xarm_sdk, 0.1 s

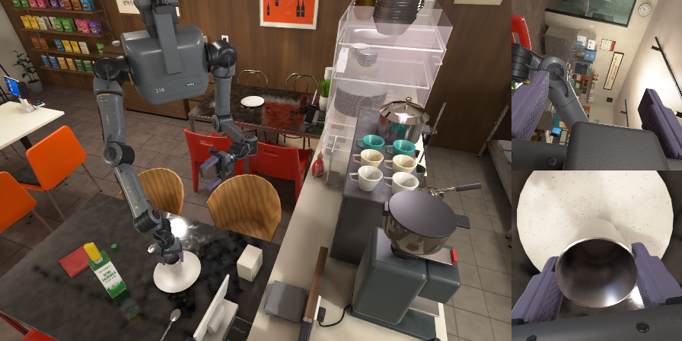R 504 -232 105, 0 0 -100, -25 -97 0, 68. L 478 -14 483, 51 -86 0, 0 0 100, 94. Base. Camera 1342 -183 1212, -71 31 -63, 42 91 -3
right.set_servo_cartesian([504.4, -231.8, 105.1, 180.0, 0.1, -14.2])
right.set_gripper_position(617)
left.set_servo_cartesian([477.6, -14.0, 483.1, 90.0, 0.0, 30.4])
left.set_gripper_position(850)
base.move(0.0, 0.0, 0.0)

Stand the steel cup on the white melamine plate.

right.set_servo_cartesian([504.7, -230.8, 101.1, 180.0, 0.1, -14.2])
right.set_gripper_position(555)
left.set_servo_cartesian([477.6, -13.9, 483.2, 90.0, 0.0, 30.4])
base.move(-0.1, -0.1, 0.0)
